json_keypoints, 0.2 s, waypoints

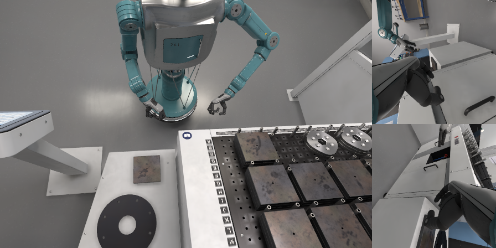R 416 -202 138, 46 -21 -86, 47 88 3, 15, tips 17 26 106, 17 68 107, 6 44 74. L 453 162 118, 80 -17 -57, 21 98 0, 15, tips 17 -25 107, 17 -68 108, 6 -44 74. Base. Camera 869 -242 1217, -34 18 -92, 23 97 10
{"right": {"points": [360.9, -176.2, 241.7, 407.2, -217.4, 137.4, 423.9, -186.2, 138.5], "thumb": [17.0, 25.6, 106.4], "index": [17.2, 68.1, 107.4], "middle": [6.5, 43.8, 73.8]}, "left": {"points": [356.9, 183.1, 186.7, 456.8, 179.5, 117.9, 449.3, 144.9, 118.1], "thumb": [17.2, -25.4, 106.9], "index": [17.4, -67.8, 107.7], "middle": [6.5, -43.8, 73.9]}, "base": [0.0, 0.0, 0.000]}

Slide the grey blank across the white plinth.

{"right": {"points": [361.3, -176.4, 241.5, 407.6, -217.5, 137.2, 424.2, -186.4, 138.3], "thumb": [16.8, 25.4, 106.0], "index": [17.7, 68.1, 107.3], "middle": [6.5, 43.7, 73.6]}, "left": {"points": [357.7, 183.1, 186.6, 457.5, 179.6, 117.7, 450.0, 145.0, 117.8], "thumb": [17.2, -25.4, 106.8], "middle": [6.5, -43.8, 74.0]}, "base": [11.7, -58.0, 0.064]}
